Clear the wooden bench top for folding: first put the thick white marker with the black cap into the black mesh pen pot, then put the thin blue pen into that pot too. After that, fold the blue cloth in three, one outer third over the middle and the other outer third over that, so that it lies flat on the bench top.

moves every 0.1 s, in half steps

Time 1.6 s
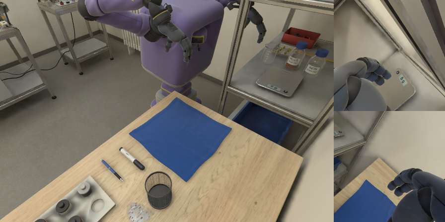C544 R508589420500600499574499433083t517489604i526592607m507592607e421559461 L593596465500600500425500567082t517511604i526408607m507408607e621563542

R499498504 L499498504
R498496501
R495494489499504498500
R490492472499512496500e500514485
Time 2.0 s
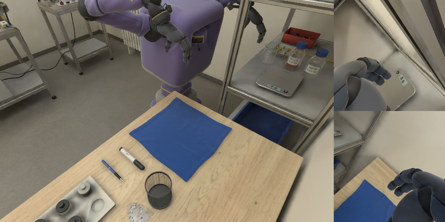C544 R507589417501600499573499431083t517489604i526592607m507592607e421559461 L593596466500600500425500567082t517511604i526408607m507408607e621563542

R483490451498520492500e500528475
R473490429497528490500e500536469
R464494410499536490500e502542462
R454500398501544489500e507550457
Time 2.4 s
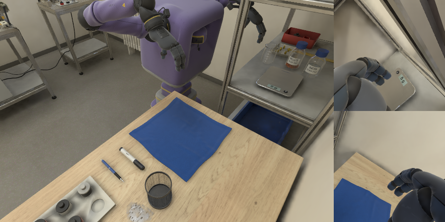C544 R501587400508600498555494417083t517489604i526592607m507592607e421567455 L593596465500600500425500567082t517511604i526408607m507408607e621563542

R447512388501550489500e512558451
R441526379504556491500e517562448
R438538378506560492500e525562446
R437552382509562495500e535564443
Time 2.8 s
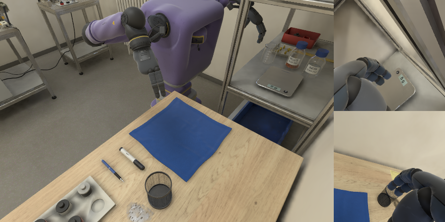C544 R488594373515599498515495401083t517489604i526592607m507592607e424580445 L593596465500600500425500567082t517511604i526408607m507408607e621563542

R440562392510564499500e544562441
R446570405509564504500e548558446
R452572420508562508500
R458572435507558511500
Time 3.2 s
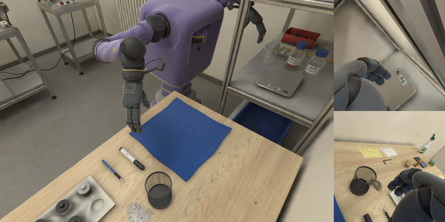C544 R476609353513599500469504405083t517489604i526592607m507592607e434592434 L593596465500600500425500567082t517511604i526408607m507408607e621563542

R468562449505552511500e555540458
R475552461504546514500e551528468
R482540472502540514500e549518473
R487530483502532514500e544518478
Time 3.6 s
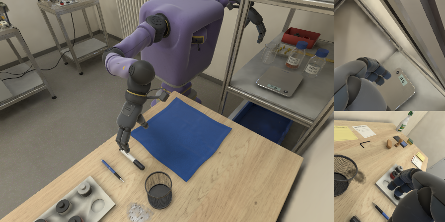C544 R471621344504600500440503420083t517489604i526592607m507592607e444598427 L593596465500600500425500567082t517511604i526408607m507408607e621563542

R491518490499524511500
R495510495500514506500
R498502501499506504500
hold
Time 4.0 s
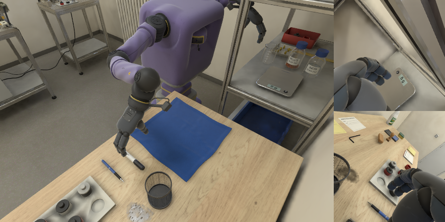C544 R470623343500600500433500426083t517489604i526592607m507592607e449600424 L593596466500600500425500567082t517511604i526408607m507408607e621563542

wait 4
R500494506
hold
hold
R499496504
hold
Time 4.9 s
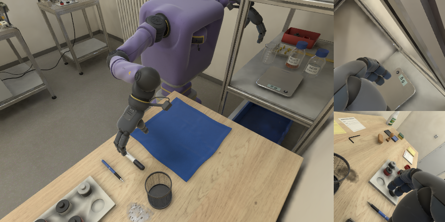C544 R470623343500600500433500426083t517489604i526592607m507592607e448600425 L593596465500600500425500567082t517511604i526408607m507408607e621563542

Rt500502501i500498500m500498500
R499506504t500511501i500488500m500488500
R499520504
R499546504t500514501i500488500m500488500
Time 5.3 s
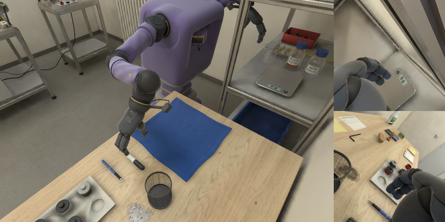C544 R470627343500600500433500426067t517499606i526582607m507582607e448600425 L593596466500600500425500567082t517511604i526408607m507408607e621563542

R499570504499502498500t500512500i500488500m500488500
R497582505t500512500i500488500m500488500
R497582505t500502500i500499500m500499500
R499564504t500508499i500495499m500498499
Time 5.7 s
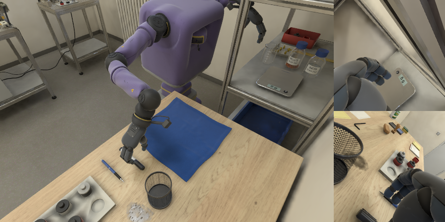C544 R470644343500600500432500426048t517509606i526572607m507572607e445603426 L593596465500600500425500567082t517511604i526408607m507408607e621563542

R499540504t500503500i500496500m500496500
R499518504t500506499i500493499m500496499
Rt500499500i500499500m500499500
R501498502t500504500i500497500m500499500
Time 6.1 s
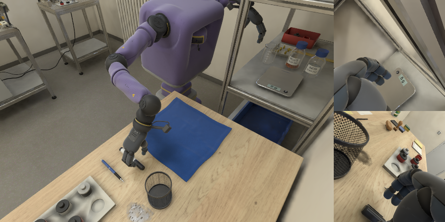C544 R470649343500600500432500426040t517513605i526568606m507568606e445604427 L593596466500600500425500567082t517511604i526408607m507408607e621563542

Rt500499500i500499500
hold
R499510502
R496530501
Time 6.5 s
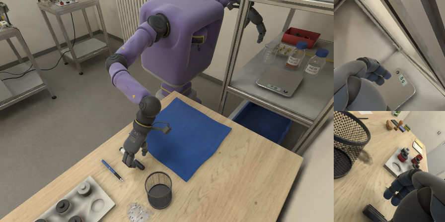C544 R470651343500600500432500426039t517513605i526567606m507567606e445605427 L593596466500600500425500567082t517511604i526408607m507408607e621563542

R498536501
R498530501501500502500
R499516502
R499504504500500500500
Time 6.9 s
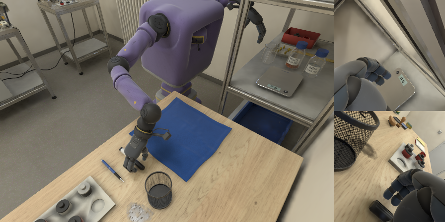C544 R470657343500600500432500426039t517513605i526567606m507567606e447607426 L593596465500600500425500567082t517511604i526408607m507408607e621563542

hold
hold
hold
R501500502
R501504502
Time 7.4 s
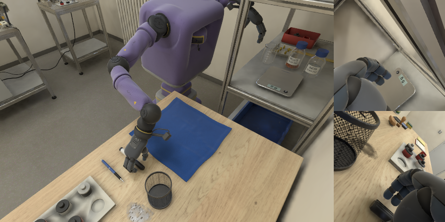C544 R470658343500600500432500426039t517513605i526567606m507567606e447607426 L593596466500600500425500567082t517511604i526408607m507408607e621563542

R501508504
R499508504
R499506504
R499506502
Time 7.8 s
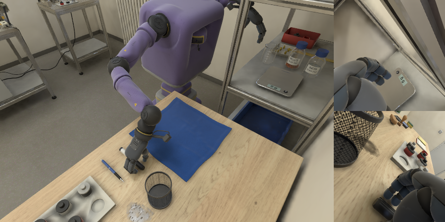C544 R470660343500600500432500426039t517513605i526567606m507567606e447608426 L593596465500600500425500567082t517511604i526408607m507408607e621563542

R501508502
R501496504
Rt500501501
R499496502
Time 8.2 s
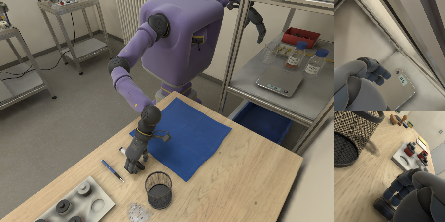C544 R470660343500600500432500426039t517513606i526567606m507567606e447608426 L593596465500600500425500567082t517511604i526408607m507408607e621563542

hold
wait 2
Rt500506499i500496500m500496500
hold
Ri500496500m500496500
